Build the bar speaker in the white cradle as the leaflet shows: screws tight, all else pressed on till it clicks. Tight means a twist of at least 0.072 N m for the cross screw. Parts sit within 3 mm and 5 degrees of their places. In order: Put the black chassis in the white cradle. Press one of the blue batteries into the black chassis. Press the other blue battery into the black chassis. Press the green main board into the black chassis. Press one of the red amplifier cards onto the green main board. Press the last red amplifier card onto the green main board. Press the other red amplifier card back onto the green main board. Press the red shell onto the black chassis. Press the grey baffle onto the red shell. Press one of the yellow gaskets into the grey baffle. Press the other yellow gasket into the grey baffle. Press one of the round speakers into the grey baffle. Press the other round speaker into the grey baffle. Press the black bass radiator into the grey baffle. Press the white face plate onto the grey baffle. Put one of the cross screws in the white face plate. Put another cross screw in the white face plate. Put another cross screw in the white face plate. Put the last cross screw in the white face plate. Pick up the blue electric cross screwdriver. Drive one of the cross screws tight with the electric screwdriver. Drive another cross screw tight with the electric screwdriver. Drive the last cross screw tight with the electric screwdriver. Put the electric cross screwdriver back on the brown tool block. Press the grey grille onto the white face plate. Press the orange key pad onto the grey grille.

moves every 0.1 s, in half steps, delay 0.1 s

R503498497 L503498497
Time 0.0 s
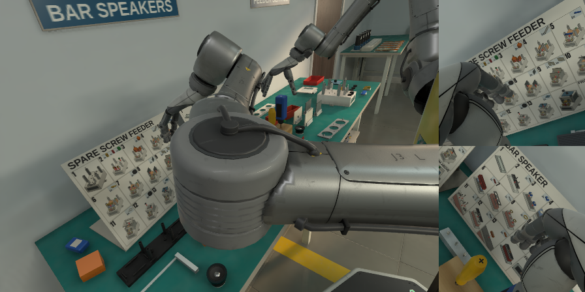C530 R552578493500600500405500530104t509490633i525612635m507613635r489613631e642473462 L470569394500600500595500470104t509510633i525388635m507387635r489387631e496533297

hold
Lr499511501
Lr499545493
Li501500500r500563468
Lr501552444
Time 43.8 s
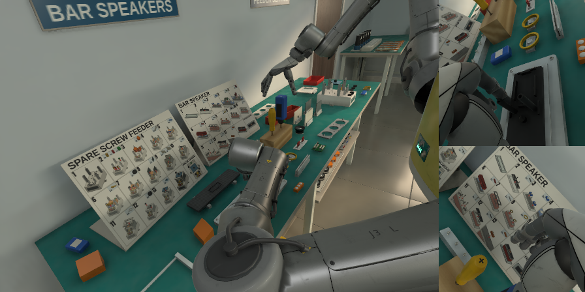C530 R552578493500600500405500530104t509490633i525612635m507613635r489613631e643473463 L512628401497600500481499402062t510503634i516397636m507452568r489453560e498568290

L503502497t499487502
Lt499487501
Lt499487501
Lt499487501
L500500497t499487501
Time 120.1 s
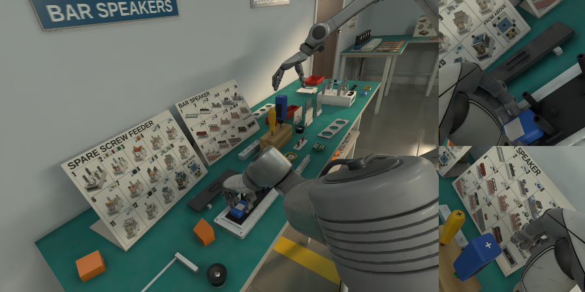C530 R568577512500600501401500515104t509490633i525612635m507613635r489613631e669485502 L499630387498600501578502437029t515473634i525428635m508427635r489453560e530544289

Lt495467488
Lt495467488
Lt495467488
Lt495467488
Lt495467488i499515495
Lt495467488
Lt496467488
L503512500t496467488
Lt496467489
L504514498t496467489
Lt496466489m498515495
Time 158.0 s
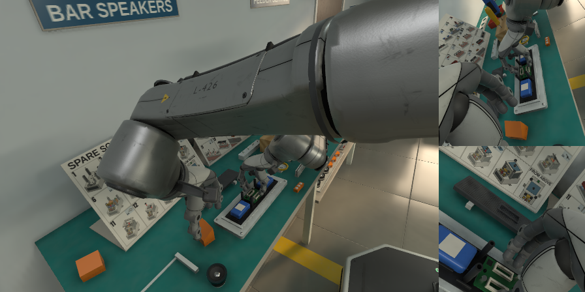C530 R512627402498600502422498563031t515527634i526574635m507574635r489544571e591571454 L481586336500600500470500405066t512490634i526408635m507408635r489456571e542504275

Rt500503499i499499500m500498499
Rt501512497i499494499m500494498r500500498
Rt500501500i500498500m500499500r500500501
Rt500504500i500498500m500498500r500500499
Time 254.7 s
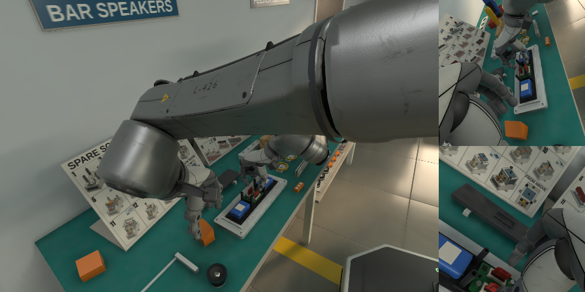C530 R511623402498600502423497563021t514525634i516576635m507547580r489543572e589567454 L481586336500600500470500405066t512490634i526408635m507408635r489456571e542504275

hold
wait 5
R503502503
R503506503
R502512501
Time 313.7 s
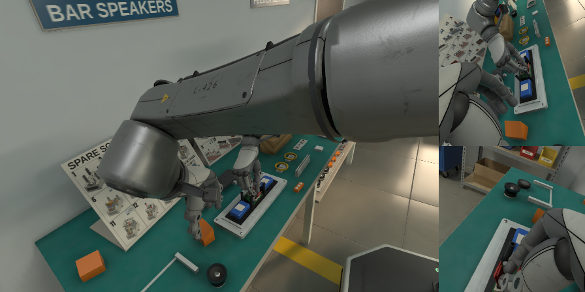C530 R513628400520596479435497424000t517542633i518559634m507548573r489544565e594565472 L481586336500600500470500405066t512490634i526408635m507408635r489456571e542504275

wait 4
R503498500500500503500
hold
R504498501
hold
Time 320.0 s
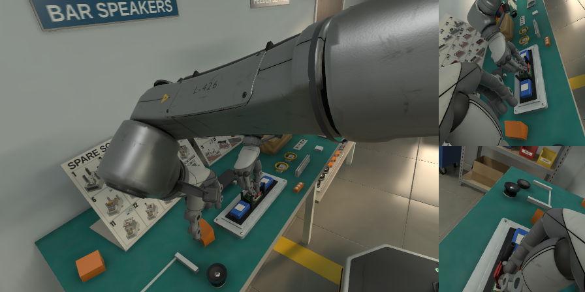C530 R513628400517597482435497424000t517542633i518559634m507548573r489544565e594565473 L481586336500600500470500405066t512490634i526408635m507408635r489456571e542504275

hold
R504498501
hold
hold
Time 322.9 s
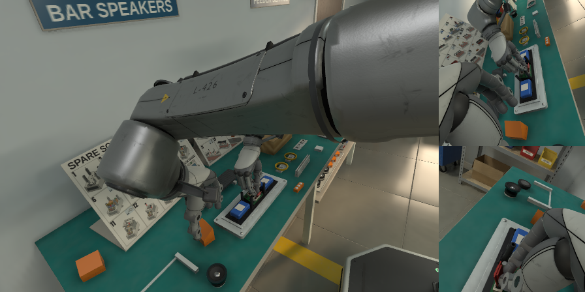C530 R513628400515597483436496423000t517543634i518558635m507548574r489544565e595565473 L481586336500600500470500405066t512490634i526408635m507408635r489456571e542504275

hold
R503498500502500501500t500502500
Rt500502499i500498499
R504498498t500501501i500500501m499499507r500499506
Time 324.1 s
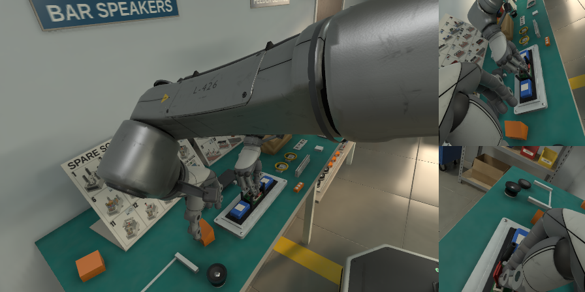C530 R513628400515598484436497423000t518545635i518557636m506547577r489544568e595565473 L481586336500600500470500405066t512490634i526408635m507408635r489456571e542504275

Rm500500498r500501498
R504498501502500501500
hold
hold
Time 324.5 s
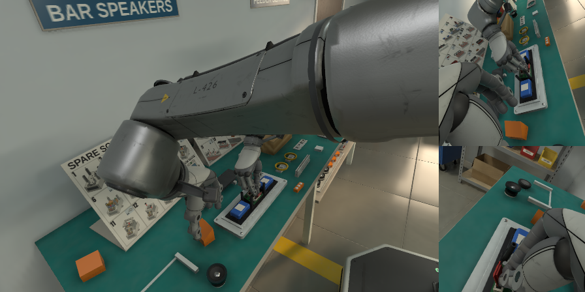C530 R513628400514598484436497423000t518545635i518557636m506547574r489545566e595565473 L481586336500600500470500405066t512490634i526408635m507408635r489456571e542504275

hold
hold
hold
hold
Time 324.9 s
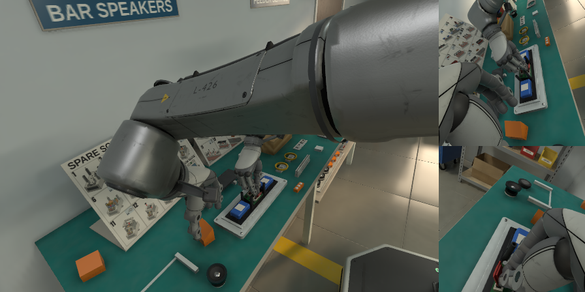C530 R513628400514598484436497423000t518545635i518557636m506547574r489545566e595565473 L481586336500600500470500405066t512490634i526408635m507408635r489456571e542504275

hold
Rm500500499
hold
R503498500500500503500
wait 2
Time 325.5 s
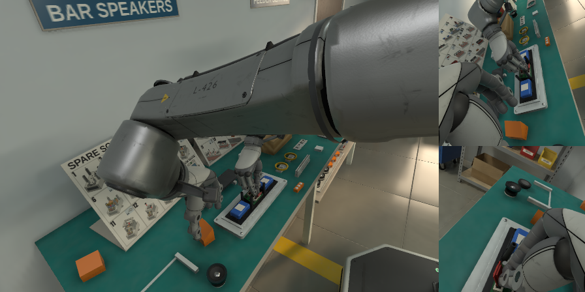C530 R513628400513598484436496423000t518545635i518557636m506547573r489545566e595565474 L481586336500600500470500405066t512490634i526408635m507408635r489456571e542504275

hold
hold
hold
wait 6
R503498500502500501500
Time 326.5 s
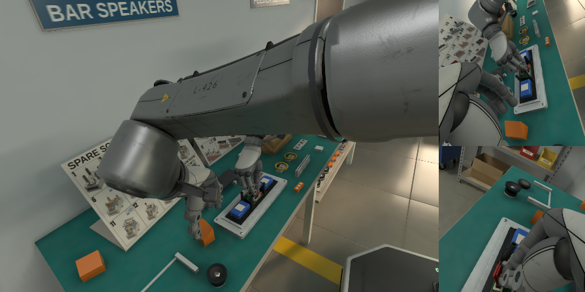C530 R513628400513598485436496423000t518545635i518557636m506547573r489545566e595565474 L481586336500600500470500405066t512490634i526408635m507408635r489456571e542504275

hold
hold
hold
hold
hold
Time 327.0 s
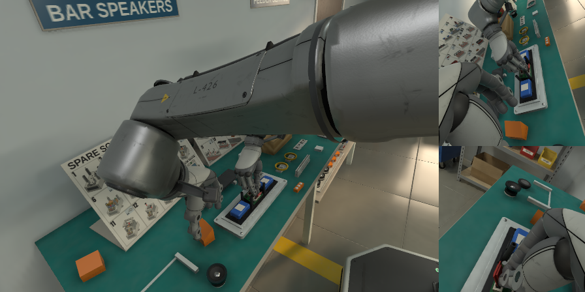C530 R513628400513598485436497423000t518545635i518557636m506547573r489545566e595565474 L481586336500600500470500405066t512490634i526408635m507408635r489456571e542504275

hold
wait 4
R503498500502500501500
hold
hold
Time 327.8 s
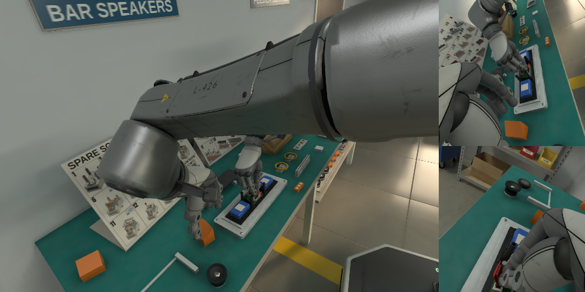C530 R513628400512598486436497423000t518545635i518557636m506547573r489545566e595565474 L481586336500600500470500405066t512490634i526408635m507408635r489456571e542504275

R504498501
hold
hold
hold
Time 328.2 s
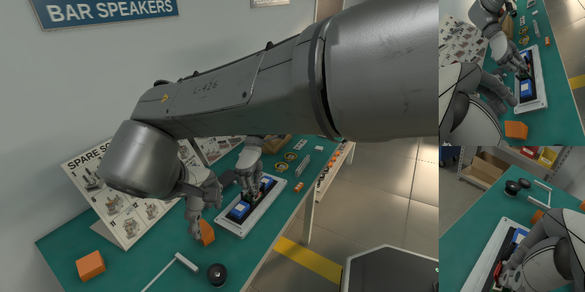C530 R513628400512598486436497423000t518545635i518557636m506547573r489545566e595565474 L481586336500600500470500405066t512490634i526408635m507408635r489456571e542504275

hold
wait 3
R503498500500500503500
hold
hold
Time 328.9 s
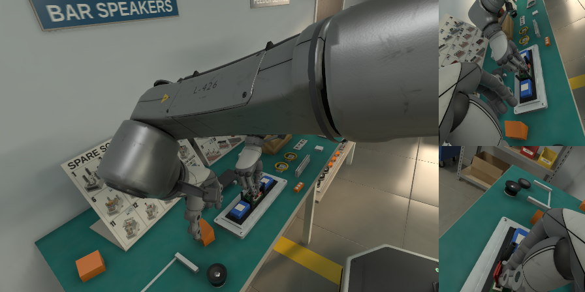C530 R513628400511598486436496423000t518545635i518557636m506547573r489545566e595565474 L481586336500600500470500405066t512490634i526408635m507408635r489456571e542504275

hold
hold
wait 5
R504498501502500501500
hold
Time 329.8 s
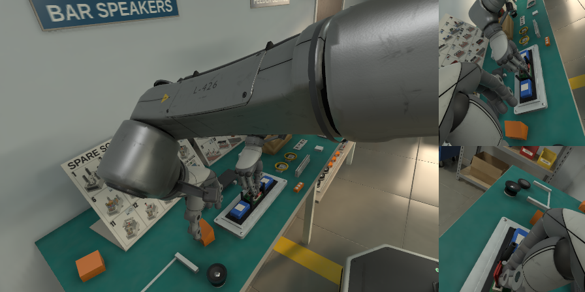C530 R513628400511598486436496423000t518545635i518557636m506547573r489545566e595565474 L481586336500600500470500405066t512490634i526408635m507408635r489456571e542504275

R503498500
hold
hold
hold
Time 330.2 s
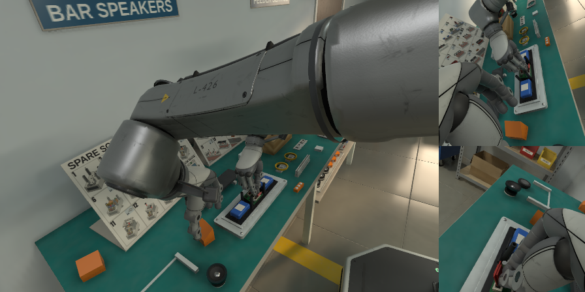C530 R513628400511598486436496423000t518545635i518557636m506547573r489545566e595565474 L481586336500600500470500405066t512490634i526408635m507408635r489456571e542504275

hold
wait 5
R503498500502500501500
hold
hold
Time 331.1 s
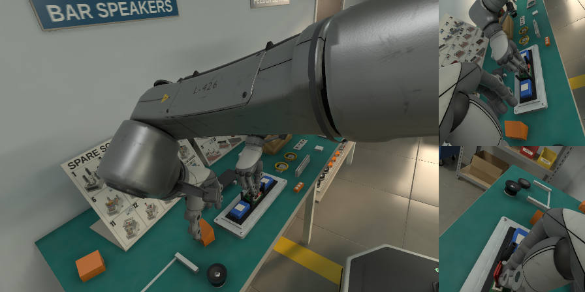C530 R513628400510599487436497423000t518545635i518557636m506547573r489545566e595565474 L481586336500600500470500405066t512490634i526408635m507408635r489456571e542504275

hold
hold
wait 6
R504498501500498503500
hold
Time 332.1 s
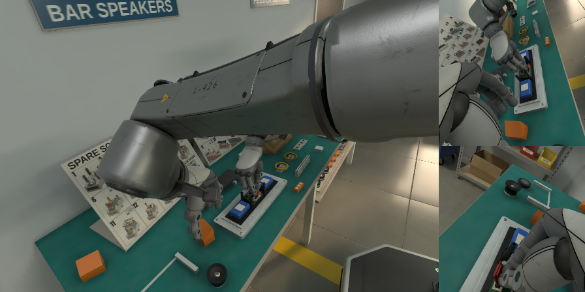C530 R513628400510599487436496423000t518545635i518557636m506547573r489545566e595565475 L481586336500600500470500405066t512490634i526408635m507408635r489456571e542504275

R503498500500500500500
hold
hold
hold
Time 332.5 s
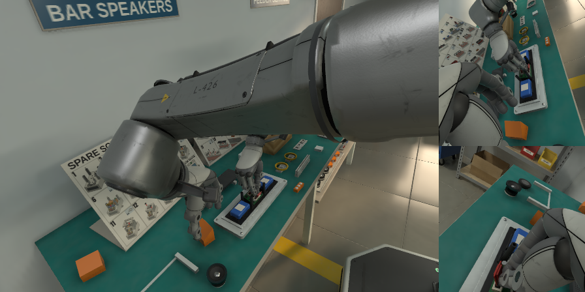C530 R513628400510599487436496423000t518545635i518557636m506547573r489545566e595565474 L481586336500600500470500405066t512490634i526408635m507408635r489456571e542504275

hold
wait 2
R503498500502500501500
hold
hold
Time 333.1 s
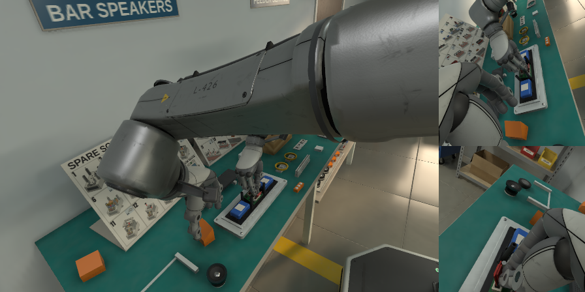C530 R513628400509599488436497423000t518545635i518557636m506547573r489545566e595565474 L481586336500600500470500405066t512490634i526408635m507408635r489456571e542504275

R504500501
hold
hold
hold
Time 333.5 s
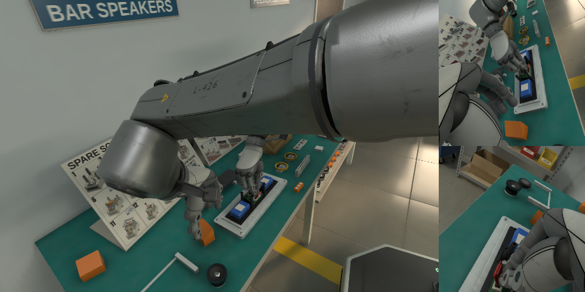C530 R513628400509599488437497423000t518545635i518557636m506547573r489545566e595565474 L481586336500600500470500405066t512490634i526408635m507408635r489456571e542504275

hold
hold
hold
hold
R503498500502500501500
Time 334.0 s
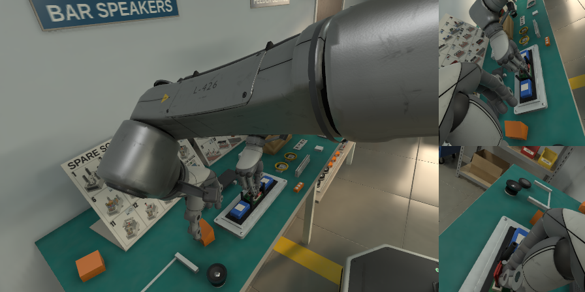C530 R513628400509599488437497423000t518545635i518557636m506547573r489545566e595565474 L481586336500600500470500405066t512490634i526408635m507408635r489456571e542504275

hold
hold
R506498500
hold
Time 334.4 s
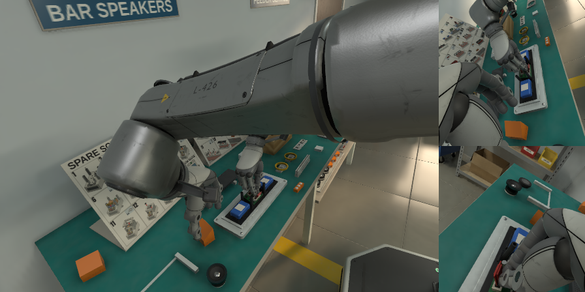C530 R513628400509599489437497423000t518545635i518557636m506547573r489545566e595565475 L481586336500600500470500405066t512490634i526408635m507408635r489456571e542504275

hold
hold
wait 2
R502498501500500503500
hold
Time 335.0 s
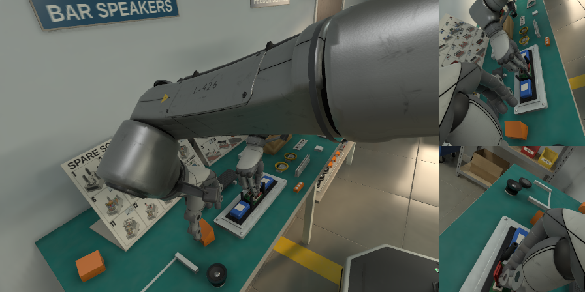C530 R513628400509599489437497423000t518545635i518557636m506547573r489545566e595565475 L481586336500600500470500405066t512490634i526408635m507408635r489456571e542504275

R503498500
hold
hold
hold
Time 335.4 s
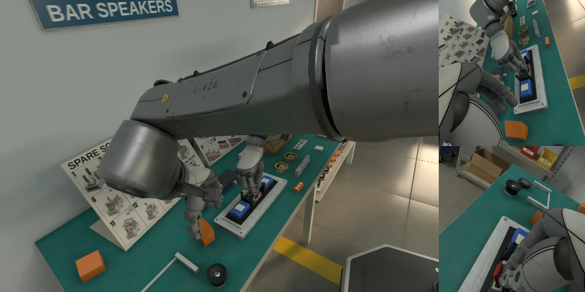C530 R513628400508599489437496423000t518545635i518557636m506547573r489545566e596565475 L481586336500600500470500405066t512490634i526408635m507408635r489456571e542504275

hold
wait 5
R504498501502500501500
hold
R503498500
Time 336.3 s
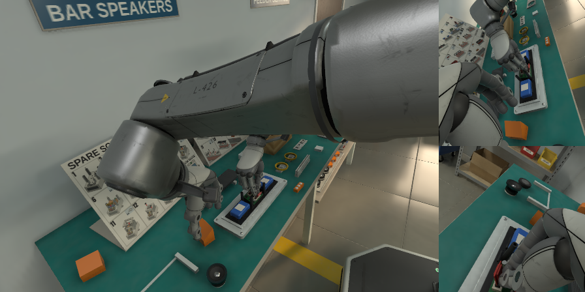C530 R513628400507599489437496423000t518545635i518557636m506547573r489545566e596565475 L481586336500600500470500405066t512490634i526408635m507408635r489456571e542504275

hold
hold
hold
hold
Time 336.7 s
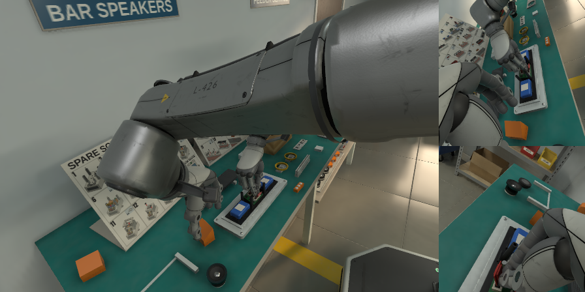C530 R513628400507599489437496423000t518545635i518557636m506547573r489545566e595565475 L481586336500600500470500405066t512490634i526408635m507408635r489456571e542504275

hold
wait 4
R504498501502500501500
hold
hold
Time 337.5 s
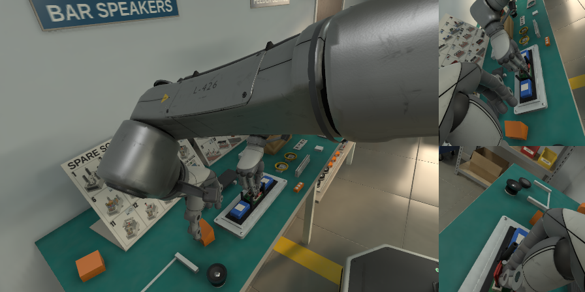C530 R513628400507599490437497423000t518545635i518557636m506547573r489545566e596565475 L481586336500600500470500405066t512490634i526408635m507408635r489456571e542504275

hold
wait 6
R503498500500500503500
hold
hold
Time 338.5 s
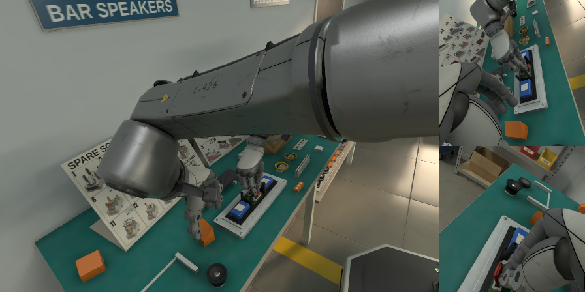C530 R513628400506599490437496423000t518545635i518557636m506547573r489545566e596565475 L481586336500600500470500405066t512490634i526408635m507408635r489456571e542504275

hold
hold
hold
hold
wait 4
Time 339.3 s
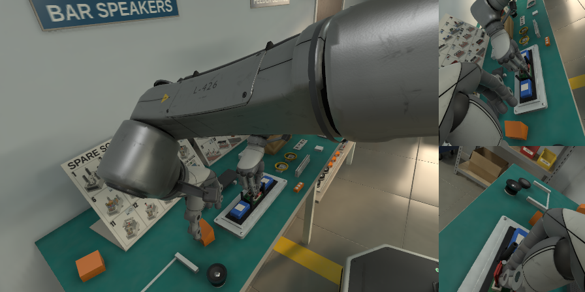C530 R513628400506599490437496423000t518545635i518557636m506547573r489545566e596565475 L481586336500600500470500405066t512490634i526408635m507408635r489456571e542504275

hold
R503498500502500501500
hold
hold
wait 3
